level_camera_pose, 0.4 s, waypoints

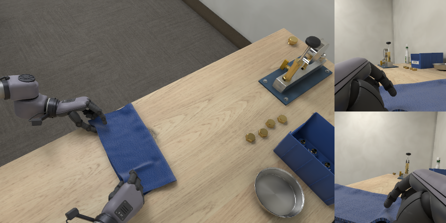R -47 727 254, 2 68 73, 73 -51 45, 16, tips 15 25 124, 22 68 125, 5 43 74, -11 40 66, -27 38 59. L -158 726 437, 70 64 -32, -69 51 -51, 16, tips 15 -25 125, 22 -68 125, 5 -44 74, -11 -40 66, -27 -38 59. Base. Camera 757, 8 82 57, 100 -10 0
R488682313502568573573449545016t500500500i500500500m500500500r500500500l500500500 L461682359570564468431551449016t500500500i500500500m500500500r500500500l500500500 B500500500

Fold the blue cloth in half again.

R483674310502568573573449545015 L455674356570564468431551449015t500499500m500500499l500499499
